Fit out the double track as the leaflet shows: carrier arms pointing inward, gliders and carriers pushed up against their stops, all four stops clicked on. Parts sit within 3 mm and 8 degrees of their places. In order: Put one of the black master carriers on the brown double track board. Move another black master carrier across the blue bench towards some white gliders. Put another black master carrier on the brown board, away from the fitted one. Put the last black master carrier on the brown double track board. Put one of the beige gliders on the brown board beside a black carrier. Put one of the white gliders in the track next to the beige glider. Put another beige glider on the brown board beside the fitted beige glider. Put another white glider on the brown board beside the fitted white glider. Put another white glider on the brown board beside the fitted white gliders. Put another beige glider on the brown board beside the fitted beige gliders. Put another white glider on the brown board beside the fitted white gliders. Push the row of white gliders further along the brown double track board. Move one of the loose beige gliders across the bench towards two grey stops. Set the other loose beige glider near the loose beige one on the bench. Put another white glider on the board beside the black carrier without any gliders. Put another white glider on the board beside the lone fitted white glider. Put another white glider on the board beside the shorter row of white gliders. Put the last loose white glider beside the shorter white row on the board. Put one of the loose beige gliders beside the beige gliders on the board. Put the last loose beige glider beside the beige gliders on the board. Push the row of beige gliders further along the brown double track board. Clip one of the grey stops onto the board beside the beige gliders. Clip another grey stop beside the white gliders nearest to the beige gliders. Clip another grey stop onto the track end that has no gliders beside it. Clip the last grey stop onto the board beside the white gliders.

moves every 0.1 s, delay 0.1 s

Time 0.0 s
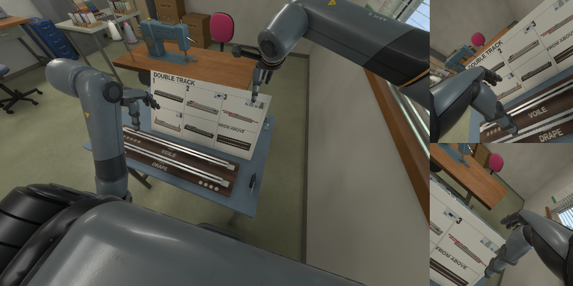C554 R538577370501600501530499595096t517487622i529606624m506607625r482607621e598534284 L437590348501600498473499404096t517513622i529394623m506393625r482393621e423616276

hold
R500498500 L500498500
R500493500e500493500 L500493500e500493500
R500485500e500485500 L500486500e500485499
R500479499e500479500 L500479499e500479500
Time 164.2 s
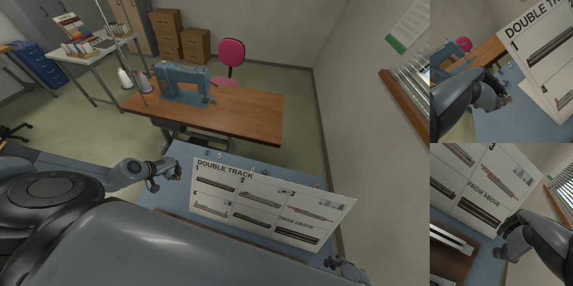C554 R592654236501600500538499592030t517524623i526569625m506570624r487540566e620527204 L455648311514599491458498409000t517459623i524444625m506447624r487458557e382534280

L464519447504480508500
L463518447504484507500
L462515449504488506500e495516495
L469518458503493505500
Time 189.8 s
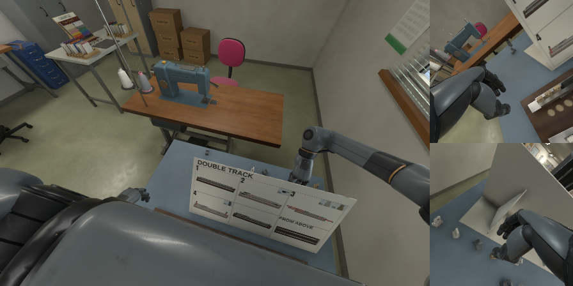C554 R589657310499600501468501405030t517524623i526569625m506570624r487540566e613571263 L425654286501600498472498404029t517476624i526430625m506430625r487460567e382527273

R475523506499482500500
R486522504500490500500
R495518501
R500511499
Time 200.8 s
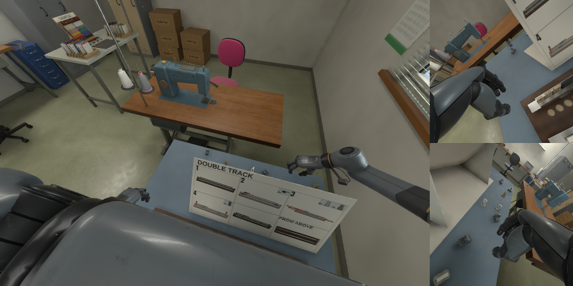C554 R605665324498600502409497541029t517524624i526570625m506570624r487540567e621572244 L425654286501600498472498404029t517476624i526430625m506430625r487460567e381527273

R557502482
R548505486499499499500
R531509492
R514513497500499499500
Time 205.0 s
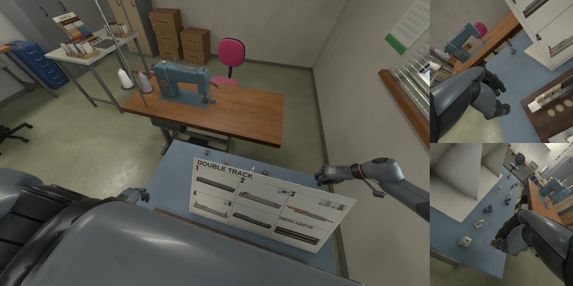C554 R627664315499600502407498537000t516539624i524555625m506556625r487540560e622571241 L425654286501600498472498404029t517476624i526430625m506430625r487460567e381527273

R448481504511492515500t502514495r500501498
R441492507511490518500
R438495511508493518500
R440491515502498517500r500501499
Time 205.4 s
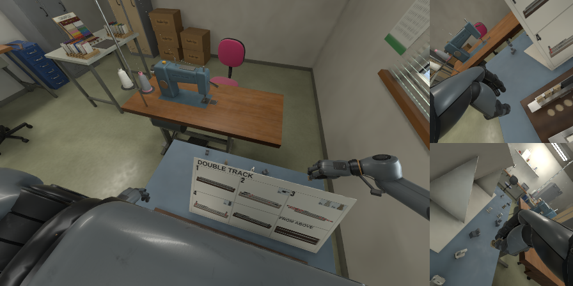C554 R607656317480597514406477525000t516539624i524555625m506556625r487541558e623572237 L425654286501600498472498404029t517476624i526430625m506430625r487460567e382527274

R442483519495505515500
R446476523487511512500
R447478525485513507500e499494515
R444486526487512502500
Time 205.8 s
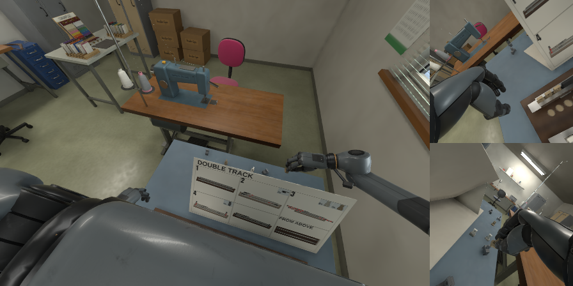C554 R579647327459591508416459537000t516539624i524555625m506556625r487542557e621575242 L425654286501600498472498404029t517476624i526430625m506430625r487460567e381527273

R441497526491509495500
R440508526495504489500
R440516525499501485500
R440519524502499482500
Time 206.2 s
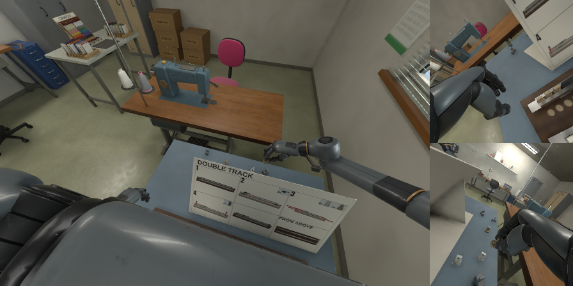C554 R554648338469595500417473549000t516539624i524555625m506556625r487542557e616574256 L425654286501600498472498404029t517476624i526430625m506430625r487460567e381527273

R446525521503498482500
R453534517503499484500
R468541510502500489500
R485543504502500494500
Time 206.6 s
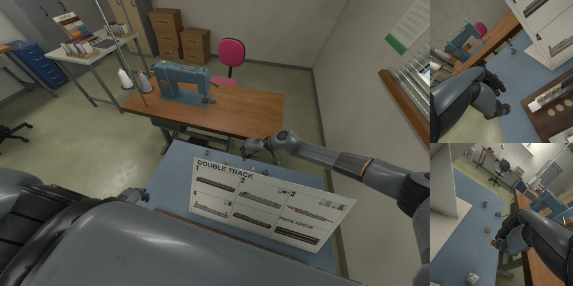C554 R533661346492600503412492547000t516539624i524555625m506556625r487542557e603574274 L425654286501600498472498404029t517476624i526430625m506430625r487460567e382527273

R497538500
R500528498
R501515499
R500507499500500500500
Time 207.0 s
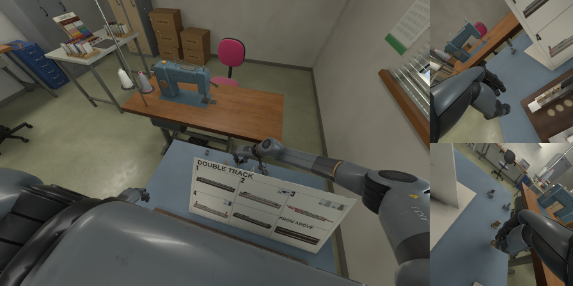C554 R530675347495600503412494547000t516539624i524555625m506555625r487542557e598582274 L425654286501600498472498404029t517476624i526430625m506430625r487460567e381527273

hold
hold
hold
hold
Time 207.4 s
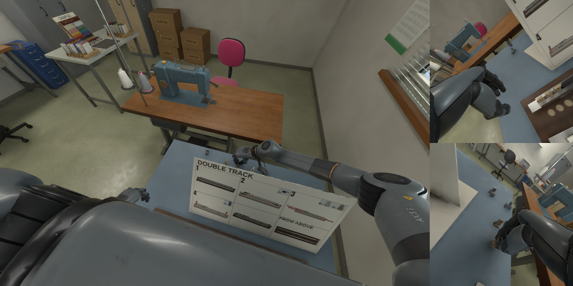C554 R530677346495600503412494547000t516539624i524555625m506555625r487542557e597583274 L425654286501600498472498404029t517476624i526430625m506430625r487460567e382527273

hold
hold
R501501500500501500500
R502503501500502501500
R502505500499502501500
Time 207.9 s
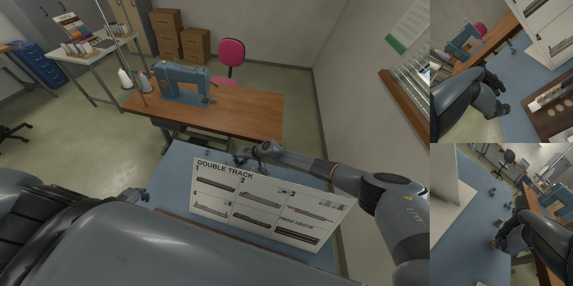C554 R531677347495600504413494548000t516539624i524555625m506555625r487542557e597584274 L425654286501600498472498404029t517476624i526430625m506430625r487460567e382527273

R500505499499502501500
hold
R500501500
hold
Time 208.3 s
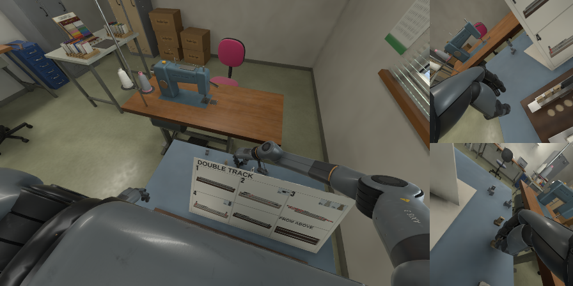C554 R531678347494600503414494550000t516539624i524555625m506555625r487542557e597585273 L425654286501600498472498404029t517476624i526430625m506430625r487460567e382527273

hold
Rt502510497i499494498m500495498r500501500
Rt501503499i500498499m500498499r500501500
Rt500499500i500501500m500501500r500499500
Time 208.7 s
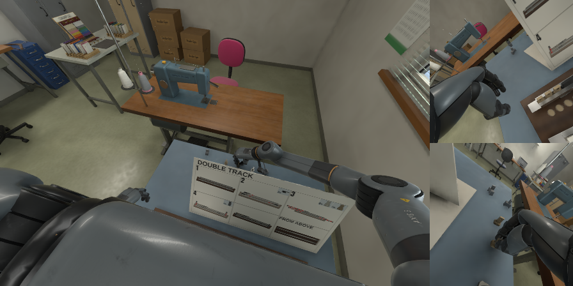C554 R531678347494600503414493550000t517539624i524555625m506556625r486543557e597585273 L425654286501600498472498404029t517476624i526430625m506430625r487460567e382527273

Rt500499500i500501500r500499500
Rt500499500i500502500m500502500
Rt500498500i500502500m500503500
Rt500495500i501506500m500506500r500500502
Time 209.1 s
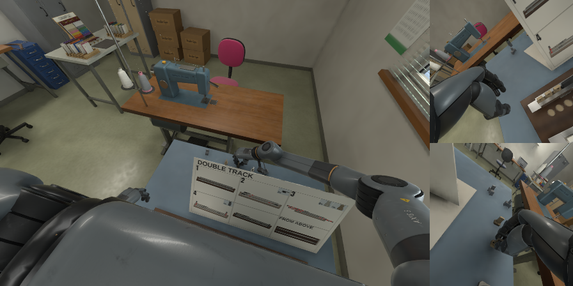C554 R531678347494600503414493550005t516536624i524557625m506558625r487542557e597585273 L425654286501600498472498404029t517476624i526430625m506430625r487460567e382527273

Rt500490500i501510500m500510500r500499505
Rt500489500i501511500m500510500r500498506
Rr500499506
Rr500500505
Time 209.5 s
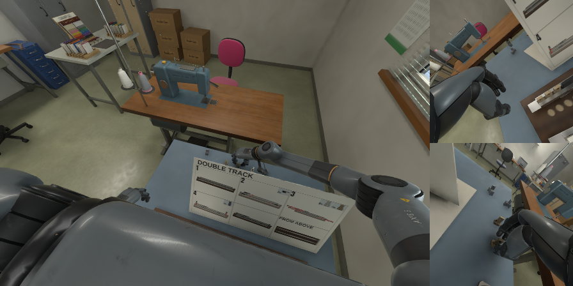C554 R531678347494600503414493550025t516527624i525568625m506568625r487540562e597585273 L425654286501600498472498404029t517476624i526430625m506430625r487460567e382527273

hold
Rr500500502
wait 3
R500499500
R500492500
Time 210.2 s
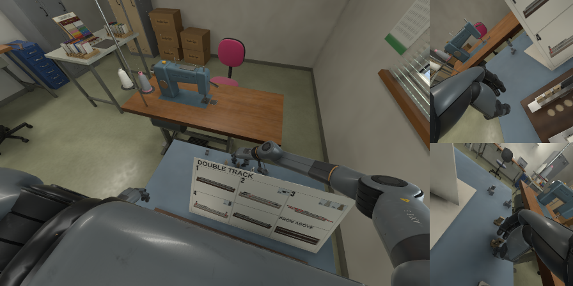C554 R531678347494600503414493550029t516524624i526570625m506570625r487540566e597585273 L425654286501600498472498404029t517476624i526430625m506430625r487460567e382527273

R501483500
R505471498500500498500
R511465496500500495500
R526474493498499492500
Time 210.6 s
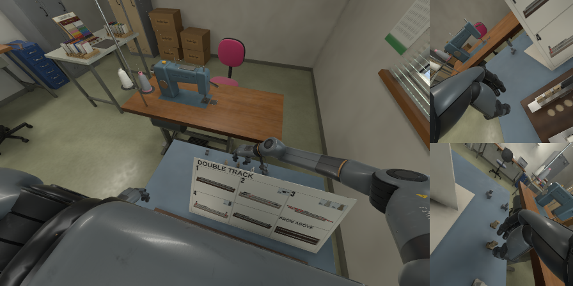C554 R532669346496600503414495550029t516524624i526570625m506570625r487540566e601579274 L425654286501600498472498404029t517476624i526430625m506430625r487460567e382527273

R540489490496498491500
R542500489498500497500
R534505491501503505500
R521510494501503506500
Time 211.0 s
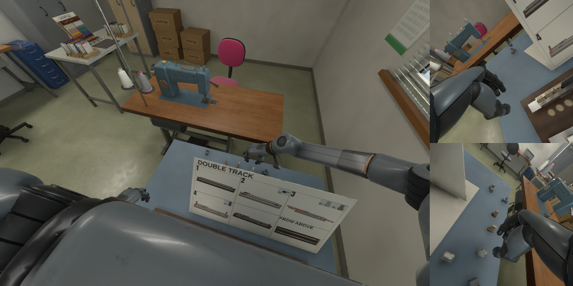C554 R549666342501600501414501551029t516524624i526570625m506570625r487540566e610570268 L425654286501600498472498404029t517476624i526430625m506430625r487460567e382527273

R509512497
hold
R499503500
R500500501
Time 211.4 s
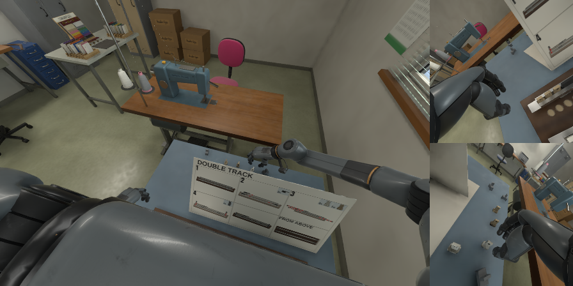C554 R551669341499600502414498551029t516524624i526570625m506570625r487540566e611573266 L425654286501600498472498404029t517476624i526430625m506430625r487460567e382527273

hold
hold
hold
hold
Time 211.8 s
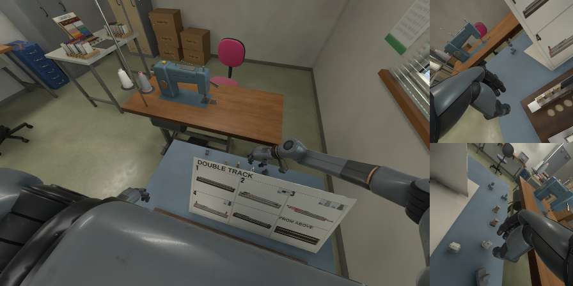C554 R551669341499600502414498551029t516524624i526570625m506570625r487540566e610573266 L425654286501600498472498404029t517476624i526430625m506430625r487460567e381527273

R498506498
R498513496
R497518494500501499500
R497519494
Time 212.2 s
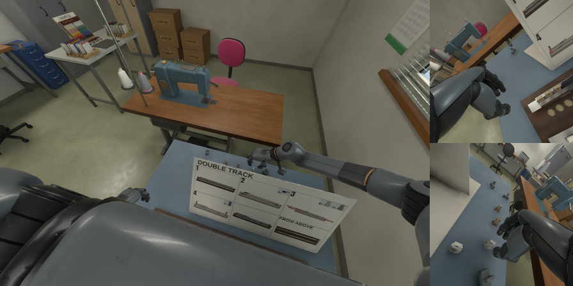C554 R551672340499600502414499552029t516524624i526570625m506570625r487540566e610575266 L425654286501600498472498404029t517476624i526430625m506430625r487460567e382527273

R498515496
R500510498
R500505499
hold
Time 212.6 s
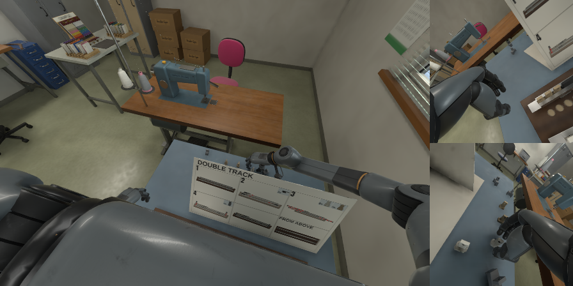C554 R550678338500600501415499552029t516524624i526570625m506570625r487540566e608579265 L425654286501600498472498404029t517476624i526430625m506430625r487460567e382527273

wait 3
Rt501506500i499493500m500494500
hold
Rt500506499i499492499m500494499
Rt500505499i499492499m500494499
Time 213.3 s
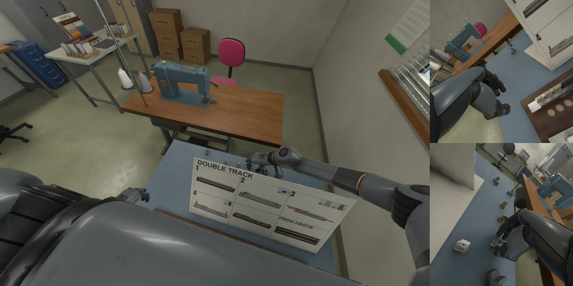C554 R550678338500600502415499552021t517528624i525565625m506566625r487540566e608579265 L425654286501600498472498404029t517476624i526430625m506430625r487460567e382527273

Rt500504500i499493500m500494500
hold
Rt500503500i499494500m500495500
Rt500504500i499494500m500494500
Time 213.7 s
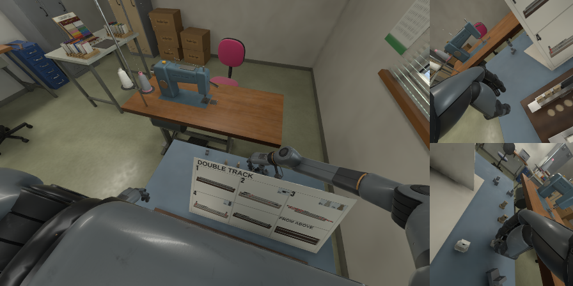C554 R550678338500600502415499552008t517533624i524557625m506559625r487540566e608579265 L425654286501600498472498404029t517476624i526430625m506430625r487460567e382527273

Rt500505500
Rt500501500i500497499m500499500
Rt501505498i500495498m500499498
Rt501510496i499494497m500496497r500500497
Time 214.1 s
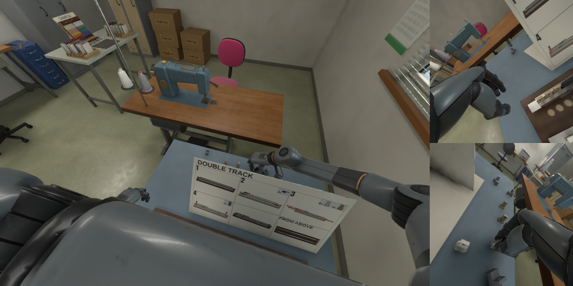C554 R550678339500600502415499552003t517534624i524552625m506555625r487540566e608579265 L425654286501600498472498404029t517476624i526430625m506430625r487460567e382527273

Rt502515495i500495498m500495497
Rm500496498r500500497
R500494500t503516495i500495498m500496498r500500497
R500484500m500496499r500500497
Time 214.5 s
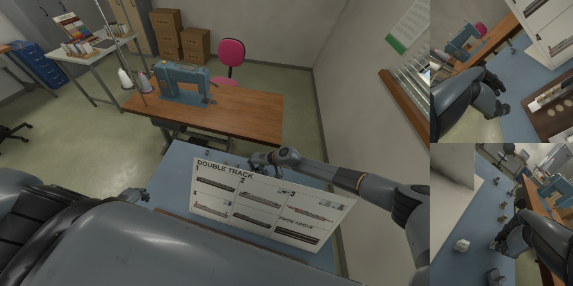C554 R550678338500600502415499552000t516535623i524550625m506553623r487540563e608579265 L425654286501600498472498404029t517476624i526430625m506430625r487460567e382527273

R501469500r500500497
R503453500
R516449496499500500500t504515496r500501497
R536459489497500499500
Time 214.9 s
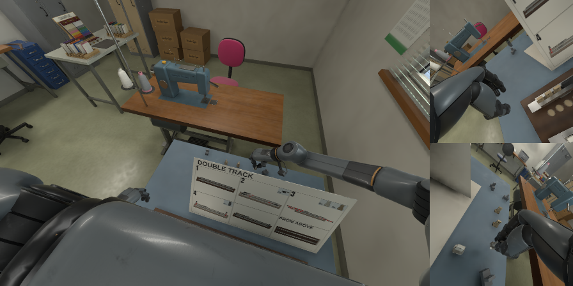C554 R551666338500600502415499552000t515535623i524550625m506553624r487540560e613569265 L425654286501600498472498404029t517476624i526430625m506430625r487460567e381527273

R552469484496500498500
R560475484496499498500t504515495m500496498r500501499
R561479484495499498500
R560481483495500498500
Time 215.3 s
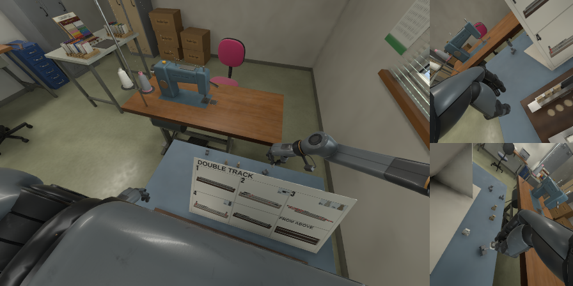C554 R570651333503600498415503552000t516535624i524550625m506552624r487542558e621557255 L425654286501600498472498404029t517476624i526430625m506430625r487460567e381527273

R558482479496502497500
R557482475496505496500
R555482469496509496500
R552484462497514496500
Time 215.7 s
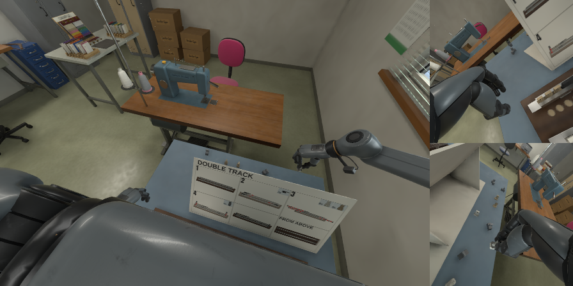C554 R599642322508599492418511556000t516535624i524550625m506552624r487542557e627547238 L425654286501600498472498404029t517476624i526430625m506430625r487460567e382527273

R547486456498519495500
R542487451498523494500
R535489448497527494500
R529491446497530494500
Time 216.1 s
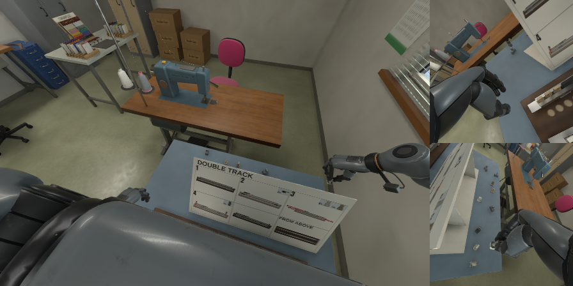C554 R616637306511598487435517574000t516535624i524550625m506552624r487542557e627538222 L425654286501600498472498404029t517476624i526430625m506430625r487460567e381527273

R521493445497532494500
R515496444498532494500
R506499443499531496500
R496502438499531497500
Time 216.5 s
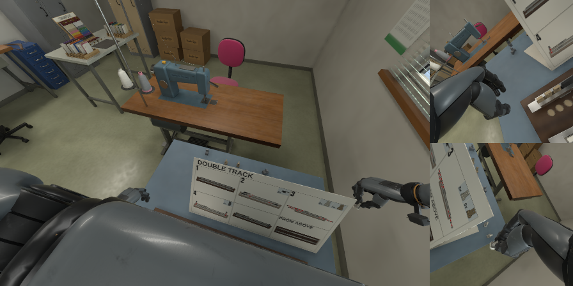C554 R627634283512597478477524594000t516535624i524550625m506552624r487542557e620526203 L425654286501600498472498404029t517476624i526430625m506430625r487460567e381527273

R486506438500529498500e471472472
R478511441503525499500
R476511453504517499500
R480509469502510500500t505515495r500501499e493480511
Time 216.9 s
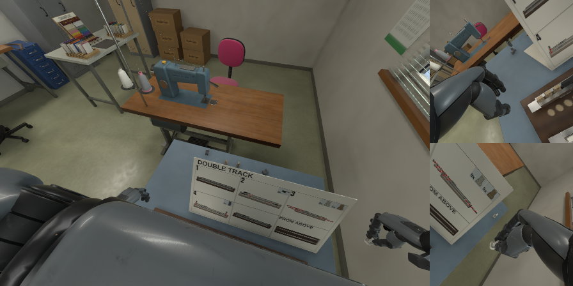C554 R623636257505597476519522596000t516535624i524550625m506552624r487542557e608513191 L425654286501600498472498404029t517476624i526430625m506430625r487460567e382527273

R485507482502505501500e501484520
R486507485502504501500e502490518
R486507484502504500500
R485507483502504500500
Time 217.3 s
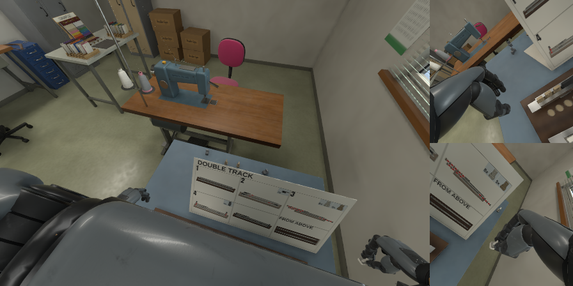C554 R615640245502598480530518593000t516535624i524550625m506552624r486543556e606506197 L425654286501600498472498404029t517476624i526430625m506430625r487460567e381527273

R474511475505505500500
R459517466508506500500
R452522460509506499500
R453523460509505499500
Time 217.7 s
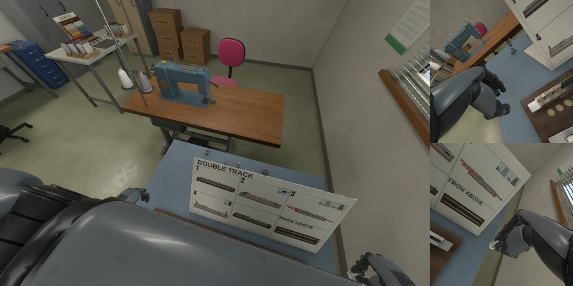C554 R602645234501599489538510592000t516535624i524550625m506552624r486543556e612513199 L425654286501600498472498404029t517476624i526430625m506430625r487460567e382527273

R453524460509505499500
R452525462509506499500
R460530472507505499500
R473537483505503499500
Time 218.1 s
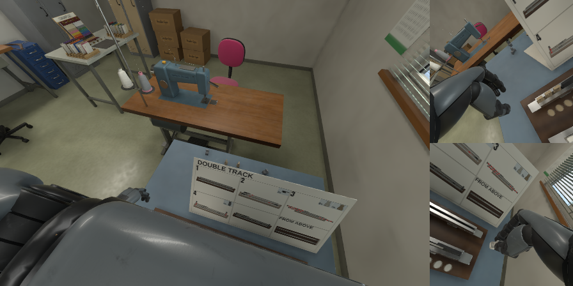C554 R584654219502600501544498590000t517535624i524550625m506552624r486543556e621534199 L425654286501600498472498404029t517476624i526430625m506430625r487460567e381527273

R486535493
R494526499
R498515501
hold
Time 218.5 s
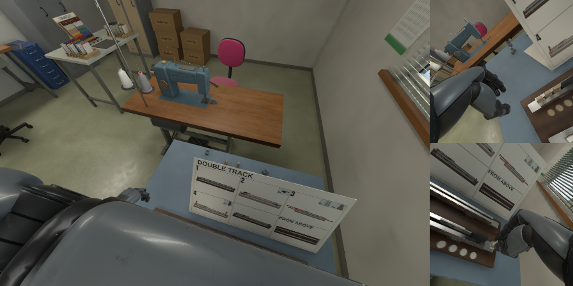C554 R576668215503600505547494588000t517535624i524550625m506552624r486543556e622558198 L425654286501600498472498404029t517476624i526430625m506430625r487460567e381527273

hold
hold
hold
R500500500500503500500
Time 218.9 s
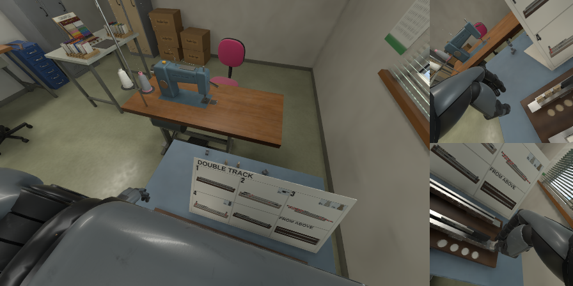C554 R576669215503600505547494588000t517535624i524550625m506552624r486543556e622559198 L425654286501600498472498404029t517476624i526430625m506430625r487460567e382527273

R499502501500512499500
R498503502500518499500
R497503501500516500500
R496503501500510500500
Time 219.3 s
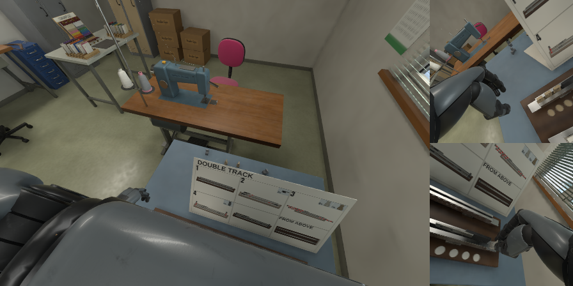C554 R576670215505600504562494578000t517535624i524550625m506552624r486543556e621564196 L425654286501600498472498404029t517476624i526430625m506430625r487460567e381527273

hold
R501500500500499500500t505516495m500498499
R502500500
hold
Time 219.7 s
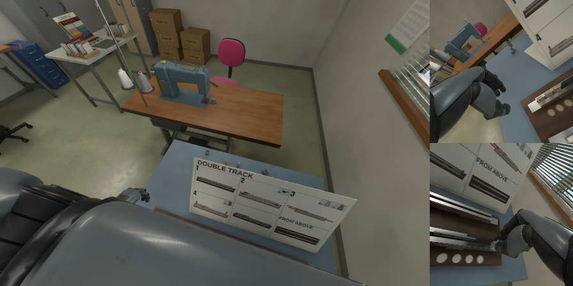C554 R575671215505600504566494575000t517536624i524550625m506552624r486543556e621565196 L425654286501600498472498404029t517476624i526430625m506430625r487460567e382527273

hold
hold
hold
Rt504513495i500495498
